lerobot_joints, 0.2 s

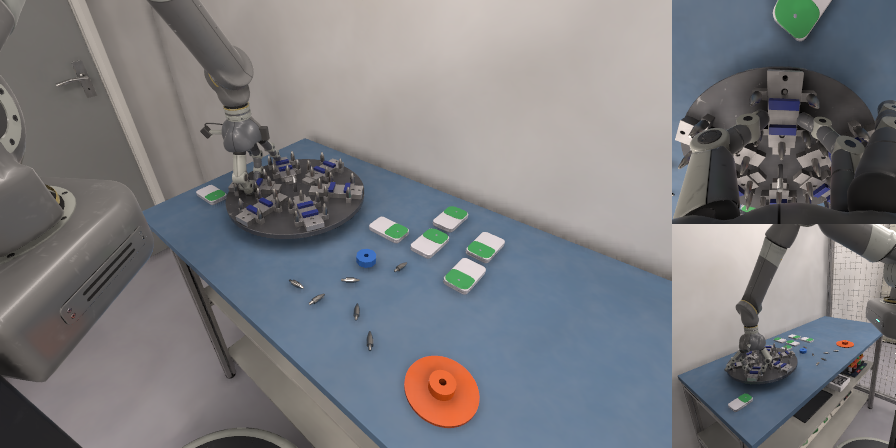R joints -14 54 -18 97 18 38 -30, 629 2 73, 1 0 -100, 100 0 1, 37, tips 0 -32 175, 30 121 160, 0 28 178, -30 121 160. Torso joints 940. Base. Camera -147 -376 556, 78 16 -61, 17 -98 -5
{"j1.pos": -13.5, "j2.pos": 54.5, "j3.pos": -17.6, "j4.pos": 96.7, "j5.pos": 17.7, "j6.pos": 37.7, "j7.pos": -29.8, "grip.pos": 24, "thumb_x.pos": 0.0, "thumb_y.pos": -32.3, "thumb_z.pos": 175.4, "index_x.pos": 30.3, "index_y.pos": 120.7, "index_z.pos": 160.4, "middle_x.pos": 0.0, "middle_y.pos": 27.8, "middle_z.pos": 177.6, "ring_x.pos": -30.3, "ring_y.pos": 121.1, "ring_z.pos": 160.1, "t1.pos": 940.4, "forward.pos": 0.0, "left.pos": 0.0, "turn_left.pos": 0.0}

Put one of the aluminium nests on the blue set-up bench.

{"j1.pos": -13.5, "j2.pos": 54.5, "j3.pos": -17.5, "j4.pos": 96.8, "j5.pos": 17.9, "j6.pos": 37.4, "j7.pos": -29.8, "grip.pos": 14, "thumb_x.pos": 0.0, "thumb_y.pos": -16.7, "thumb_z.pos": 171.6, "index_x.pos": 30.3, "index_y.pos": 112.9, "index_z.pos": 166.2, "middle_x.pos": 0.0, "middle_y.pos": 6.0, "middle_z.pos": 170.1, "ring_x.pos": -30.3, "ring_y.pos": 113.6, "ring_z.pos": 165.6, "t1.pos": 940.4, "forward.pos": 0.0, "left.pos": 0.0, "turn_left.pos": 0.0}
